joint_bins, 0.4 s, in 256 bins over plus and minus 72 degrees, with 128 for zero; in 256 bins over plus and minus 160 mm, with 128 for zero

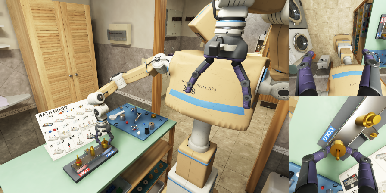R joints 37 58 -49 77 -78 -23 150, 332 -477 83, 0 0 -100, 60 -80 0, 34, tips 0 -25 146, 0 26 146. L joints 158 -11 -146 68 -58 85 -112, 387 120 595, 1 0 -100, 0 -100 0, 126, tips 0 75 146, 0 -74 147. Torso joints 668. Base. Camera 804 214 759, -72 -57 -40, -62 78 1

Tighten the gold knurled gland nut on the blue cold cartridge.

128 128 128 127 128 128 129 39 128 123 130 128 134 132 128 128 128 128 128 128 128 255 128 128 128 128 128 128 128 128 128 128
